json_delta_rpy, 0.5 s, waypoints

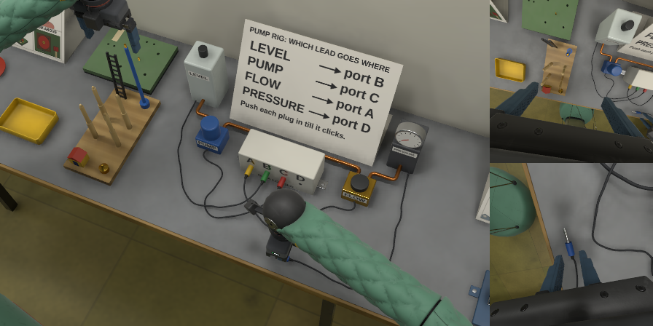R 573 -229 52, 0 0 -100, 100 4 0, 28. L 782 265 354, 0 0 -100, 0 -100 0, 110. Camera 55 -444 1411, 44 25 -86, 40 -92 -6

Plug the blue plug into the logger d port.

{"right": {"position": {"x": -3.0, "y": -1.0, "z": -38.1}, "rotation": {"roll": -0.5, "pitch": 0.1, "yaw": 0.5}}, "left": {"position": {"x": -0.1, "y": -0.1, "z": 0.1}, "rotation": {"roll": 0.0, "pitch": -0.1, "yaw": 0.0}}}
